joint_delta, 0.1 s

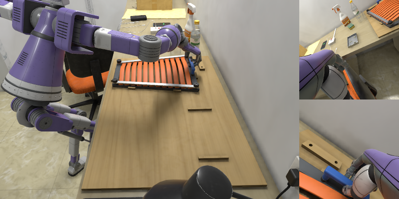R joints 98 73 -73 92 46 -73 77, 547 -499 843, 0 -2 -100, 62 -78 1, 12, tips 14 34 124, 23 61 125, 6 61 125, -10 34 65. L joints 98 127 -62 135 124 -53 -30, 296 362 984, 0 1 -100, -83 56 0, 96, tips 15 12 123, 21 -106 124, 4 -106 125, -13 -107 122. Torso joints 347. Base. Camera -497 -1041 1479, 61 51 -61, 62 -79 -3

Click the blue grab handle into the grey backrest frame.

R502501503503503494497488t503527488i499486494m500486493r500500500 L501500500500501500499500 B500500500
